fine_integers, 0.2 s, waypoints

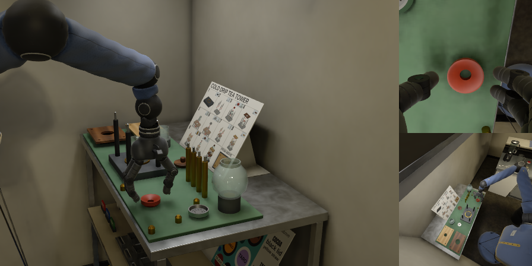R 653 -360 58, 0 0 -100, -99 -15 0, 77, tips 0 -51 177, 15 49 178, -15 49 178. Base. Camera 482 -1605 643, 24 92 -31, 97 -25 1
65346,-35961,5753,23837,-20456,-94,7700,0,-5061,17674,1517,4891,17780,-1517,4886,17804,0,0,0

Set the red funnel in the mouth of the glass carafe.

65235,-35942,4393,23862,-20468,-49,7751,0,-5048,17675,1517,4930,17783,-1517,4925,17807,2,2,0
